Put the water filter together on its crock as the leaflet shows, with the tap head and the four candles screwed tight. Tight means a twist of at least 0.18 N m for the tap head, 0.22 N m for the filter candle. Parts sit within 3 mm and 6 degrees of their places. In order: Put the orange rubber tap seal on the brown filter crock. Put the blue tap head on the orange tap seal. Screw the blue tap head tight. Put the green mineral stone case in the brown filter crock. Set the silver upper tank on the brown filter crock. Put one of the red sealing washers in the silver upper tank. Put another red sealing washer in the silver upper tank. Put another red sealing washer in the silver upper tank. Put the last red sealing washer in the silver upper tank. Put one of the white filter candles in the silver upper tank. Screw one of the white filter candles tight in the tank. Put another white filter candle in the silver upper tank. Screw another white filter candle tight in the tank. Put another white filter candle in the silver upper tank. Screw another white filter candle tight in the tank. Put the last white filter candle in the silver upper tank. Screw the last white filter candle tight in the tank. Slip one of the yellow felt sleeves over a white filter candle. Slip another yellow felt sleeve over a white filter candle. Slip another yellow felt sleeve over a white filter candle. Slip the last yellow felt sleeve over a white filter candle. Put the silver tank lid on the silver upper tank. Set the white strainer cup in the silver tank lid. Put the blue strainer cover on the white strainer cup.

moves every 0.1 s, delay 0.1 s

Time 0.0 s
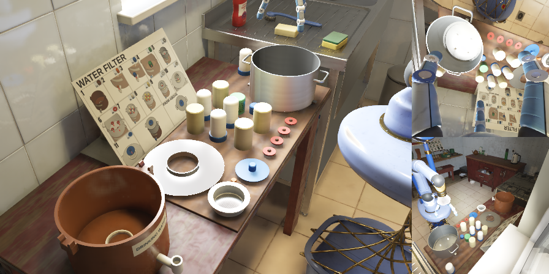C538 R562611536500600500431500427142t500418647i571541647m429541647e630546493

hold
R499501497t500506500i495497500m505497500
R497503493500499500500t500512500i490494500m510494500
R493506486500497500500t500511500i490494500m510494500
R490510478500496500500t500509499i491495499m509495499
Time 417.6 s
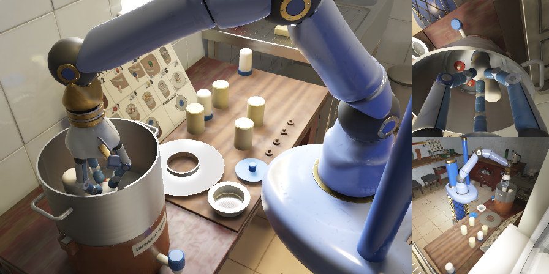C538 R452630384500600500402500482016t500484646i514508646m486508646e528543388

R500500500500448500500
R500500500500449500500
R501499500500450499500
R501499499500449499500
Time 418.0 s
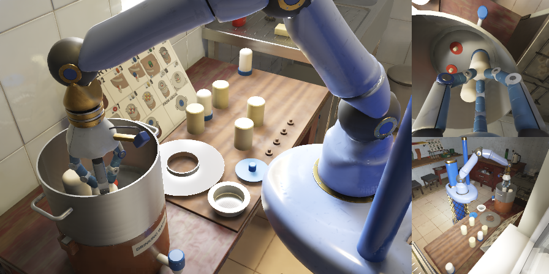C538 R452630385500600501443500418016t500484646i514508646m486508646e528542393

R500499500500449500500
R500500500500449500500e499499507
R500500500499449500500e499500506
R500500500499449500500
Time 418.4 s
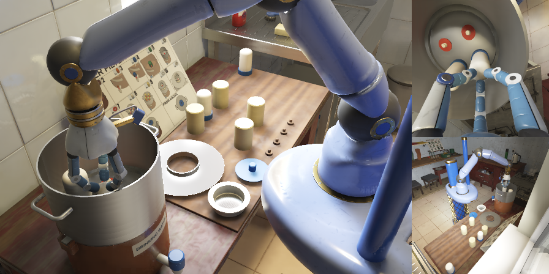C538 R451630385500600501517501401016t500484646i514508646m486508646e527542398

R500500501500450500500
R500499501500450500500
R500499500500460500500
R500499500500472500500
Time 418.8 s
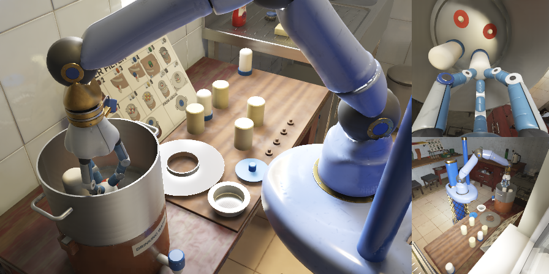C538 R451630385500600500581500442016t500484646i514508646m486508646e526542402

R500500500500485500500
R500500501
hold
R500499500500500500500
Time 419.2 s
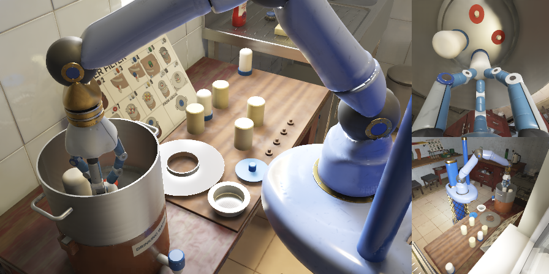C538 R451630385500600501594500466016t500484646i514508646m486508646e526542403

hold
R500501500
R501503500
R500505500
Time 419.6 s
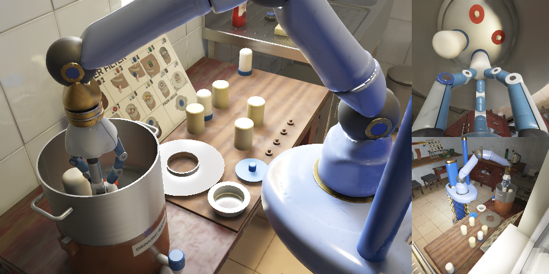C538 R451630385500600501594500466016t500484646i514508646m486508646e526542403

R500505500
R500505500500502500500
R500505501500511500500i500500501
R500504501500522500500m499500501
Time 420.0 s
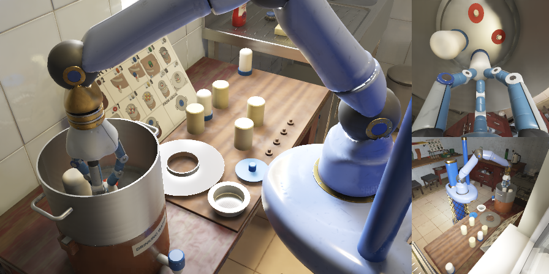C538 R451631385500600500593500462016t500484646i514507646m487508646e525543403

R500505501500535500500t500501500i500501501
R500505501500545500500t500504498i496499498m504497498
R500505500500551500500t500507497i492497496m508494496e501500487
R500505500501552499500t500507497i491496496m509494496e501501485
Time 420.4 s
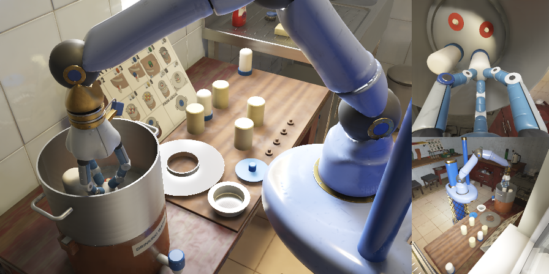C538 R451631385500600500559500419015t500485646i514506645m487509646e526542401

R500505501501552499500t500507497i490496495m510493495
R501505501500552499500t500507497
R502504500500552500500i499499500m505494497
R502503498500551500500t500494503i508506505m493503503
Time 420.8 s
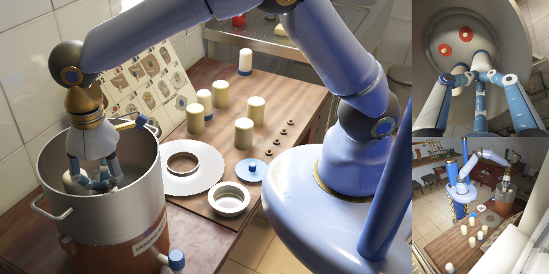C538 R451632386500600500485500401001t500490644i506502641m493505643e527542396

R501503497500551499500t500492504m493504504
R501503498500552499500t500492504
R500503499500551500500t500493503i506504503m495503503e501502486
R500504499500551500500t500497502i506504504m494503504
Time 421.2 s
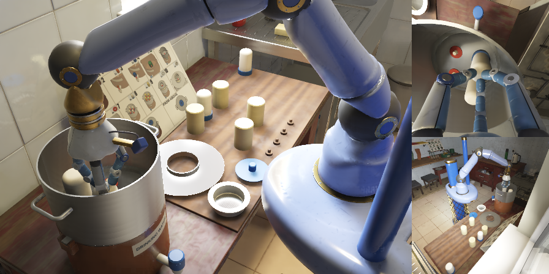C538 R452632385501600501420501440011t500482647i510505644m490507644e527543392

R500504500500552500500t500502500i506505504m493502504
R500504501500552500500t500503499i506506504m493501504
R500505501500551500500m492501504
R500505501500551499500t500501499i506507504m490500504
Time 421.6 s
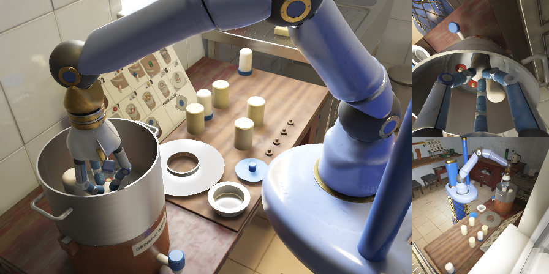C538 R452631384500600500401500512012t500483647i512505645m490509645e528543387

R500505501500551499500i507508504e499506486
R500505501500551500500i507508504m489500504
R501505500500552500500i507509504m488501504
R501505501500551499500i507509504m488500504
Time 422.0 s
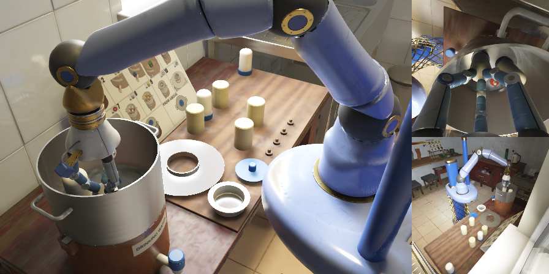C538 R451631384500600499437500578014t500484647i513506646m489509646e529545382

R500505501500551499500i506509504m488500504
R500505501500551499500m488500504
R501505500500552499500e499508484
R501505500501550500500i497497499m495499502e500508483
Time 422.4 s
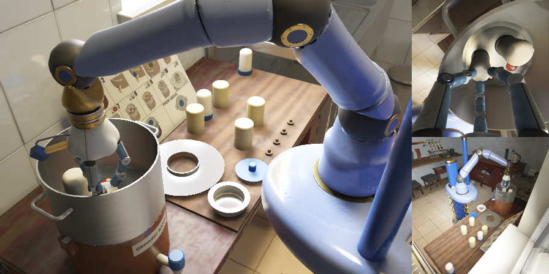C538 R451632384500600499509501600025t500484647i519514650m480509649e529546378

R500504500501541500500i495495497m505499498e500507487
R499504501500530500500i492495496m508499497
R500504501501516499500t500501500i490495496m508500497
Ri489496496m507499498
